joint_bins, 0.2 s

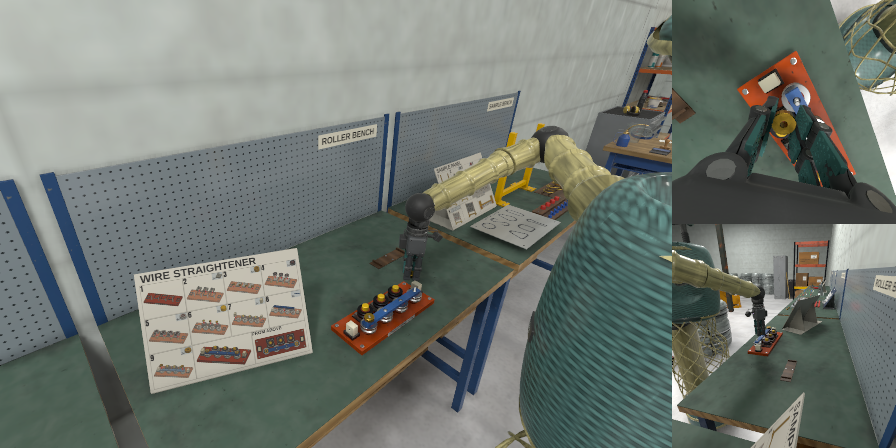R joints 117 76 45 131 -97 -72 -148, 516 -376 128, 0 0 -100, -38 93 0, 26. Torso joints 775. Base. Camera 290 603 808, 41 -79 -46, -88 -47 2

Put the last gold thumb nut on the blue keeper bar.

129 130 122 136 122 129 109 38 126 128 128 128
